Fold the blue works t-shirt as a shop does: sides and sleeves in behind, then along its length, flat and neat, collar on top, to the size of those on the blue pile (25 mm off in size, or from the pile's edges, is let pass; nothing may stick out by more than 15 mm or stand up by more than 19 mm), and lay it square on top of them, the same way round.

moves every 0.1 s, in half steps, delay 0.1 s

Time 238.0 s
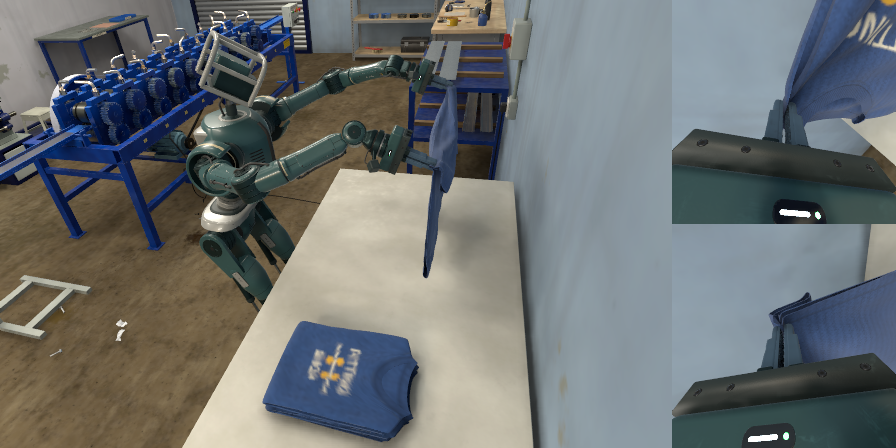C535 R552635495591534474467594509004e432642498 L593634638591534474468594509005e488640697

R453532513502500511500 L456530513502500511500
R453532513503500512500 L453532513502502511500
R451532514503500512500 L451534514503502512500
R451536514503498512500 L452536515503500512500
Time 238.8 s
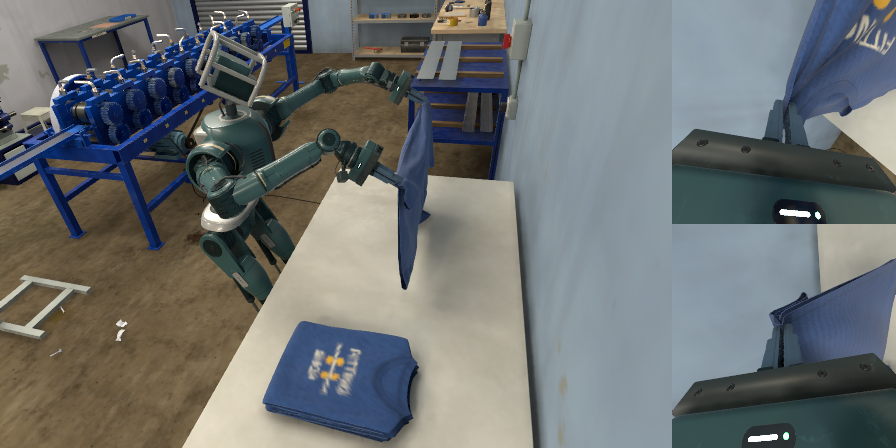C535 R531650501584549476453587513004e417647488 L572650644584549475453587513005e481645713

R450544515505500514500 L450544515505500514500
R450546515505500514500 L450546515505500514500
R449548513503500515500 L451548514505500514500
R449550513503500515500 L450550515503500515500
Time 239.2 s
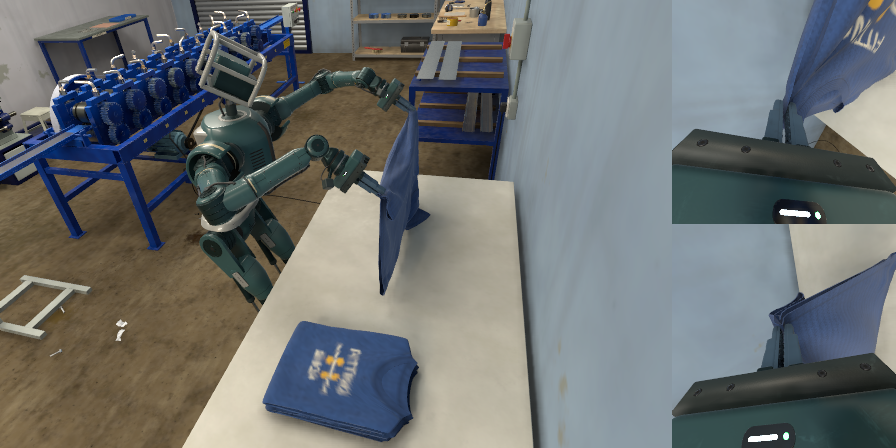C535 R519660504579558478445582516004e411649485 L560659647579558477445582516005e477647719

R450550515505500514500 L450550515503500515500e478506525
R450550515506500515500 L450550515505500514500
R450550515504500517500e474506494 L450550515506500515500
R451552514504500517500e475502495 L451554514504500517500
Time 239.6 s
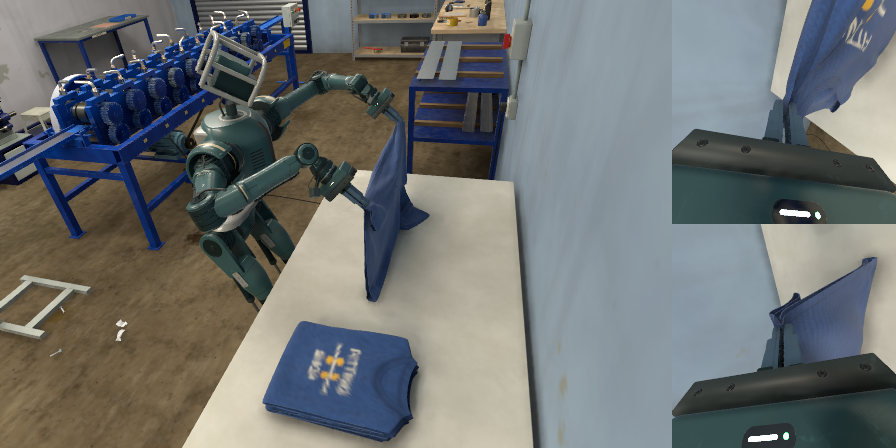C535 R508671507572566480436575518004e404652483 L549670650572566479436575518005e472649724

R451550514504500517500 L451554514504500517500
R450552515504500517500 L451552514504500517500
R450554512504500517500 L451552514505500518500
R453554513505500518500 L451554514505500518500
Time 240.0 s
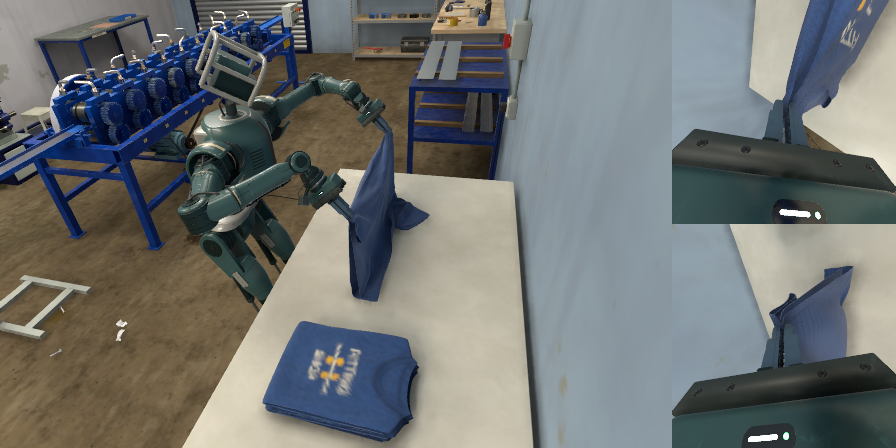C535 R497682510563575482428566520004e398654482 L538682653563575481428566520005e468652728

R451554514506500520500 L451554514505500518500
R453554513505500518500 L454554514505500518500
R453552513505500518500 L453554513505500518500
R454554514505500518500 L453554513505500518500
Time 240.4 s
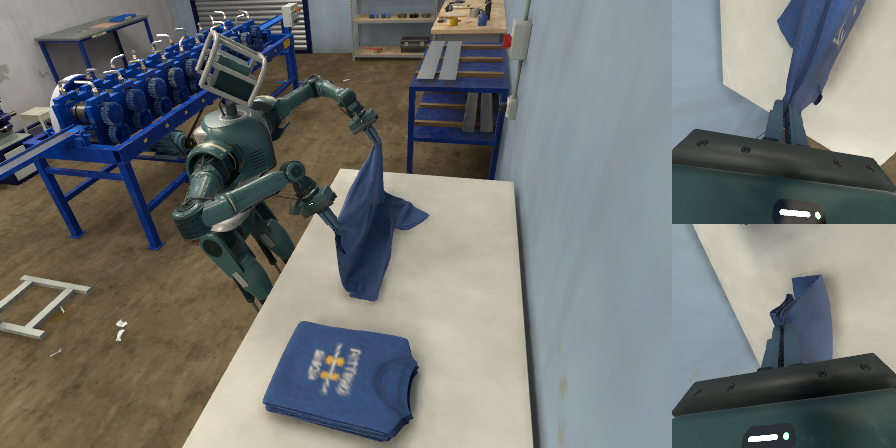C535 R487694513553584485419555522004e394657481 L528694656553584484420555522005e465655731

R456554513505500518500 L456554513505500518500
R456554513506500515500 L457554512506500515500
R457552512505500514500 L457554512505500514500
R457550512505500514500 L457552512505500514500
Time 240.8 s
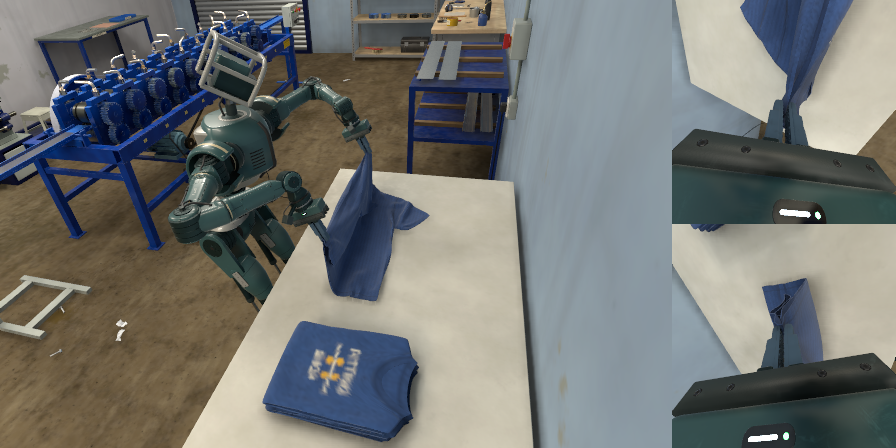C535 R477706516542590488413543524004e391659481 L518706659541590488413543524005e463658733

R459550511503500512500 L459552514503500512500
R459550511502500511500 L460550513502500511500
R460550513502500511500 L461548510502500511500
R462548511502500511500 L462550511504500509500
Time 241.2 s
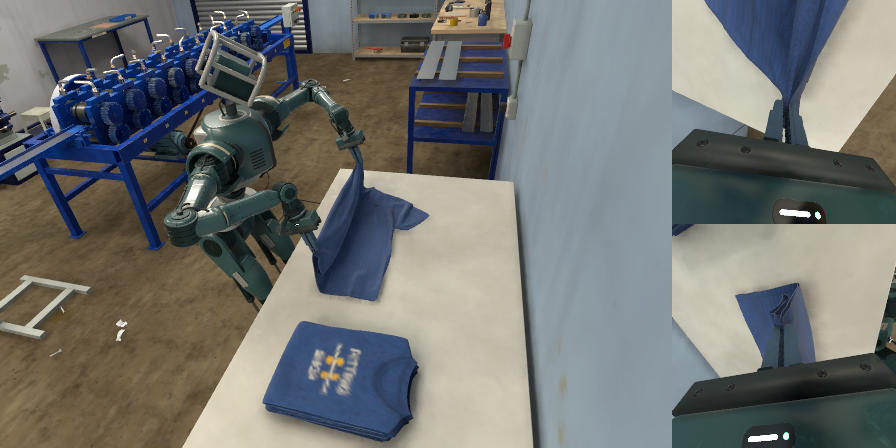C535 R467717518533594491410534525004e387662481 L509717661533594490410535525005e460661735

R463548510502500511500 L465548512503500508500
R465546509503500508500 L463546510501500509500
R467544508502500506500 L465546509503500508500
R467544508502500506500 L468544510502500506500
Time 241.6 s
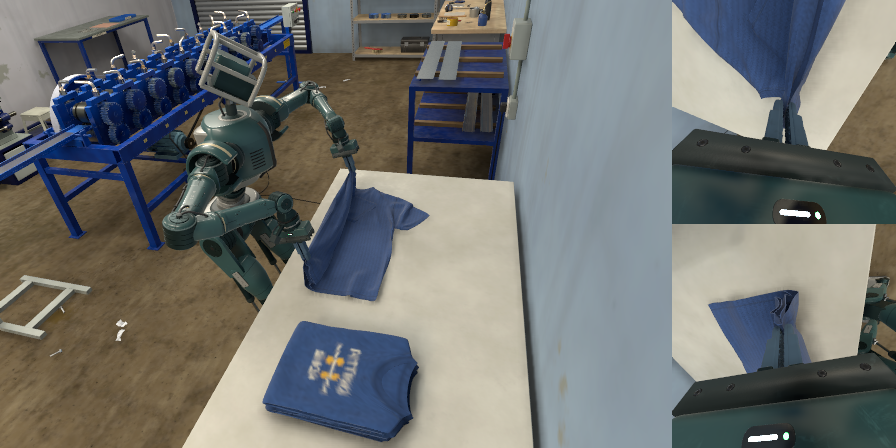C535 R459728521527596492407528526004e384664481 L500728664527596492408528526005e457663736

R468542510 L468542510
R471540510501500502500 L470540509
R472538509 L471540507
R473538506 L474538508
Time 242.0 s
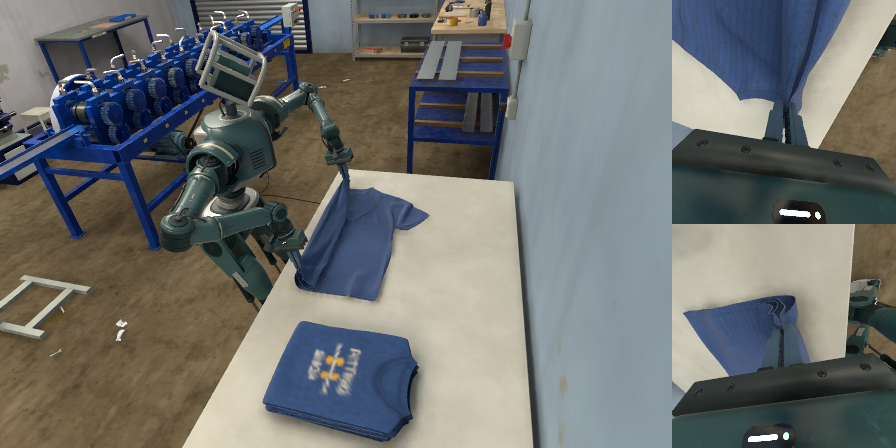C535 R452738523524597493407525526004e382666481 L493738666524597492407525526005e455665738

R474536508 L474536508
R476532507 L476532507
R479530505499500498500 L477532506500502500500
R480530506 L479530505
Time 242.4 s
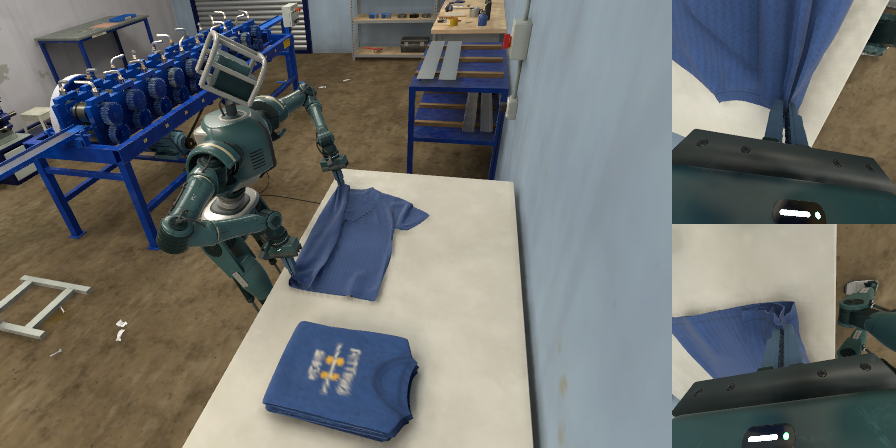C535 R447745524524597493407525526004e380667481 L488745667524597492407525526005e453667738

R482526505 L482526505499500498500
R489514502 L489514502
hold
hold
